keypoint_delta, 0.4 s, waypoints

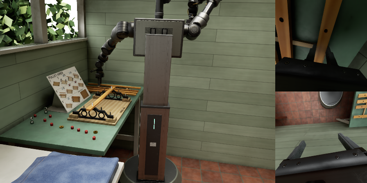R 486 79 2095, 0 100 0, -100 0 4, 110. L -373 627 2249, 0 100 0, 20 0 98, 31. Base. Camera 642, 1 30 96, 100 -3 0

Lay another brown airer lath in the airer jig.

R500500500 L513468491497500468504499531 B500500500
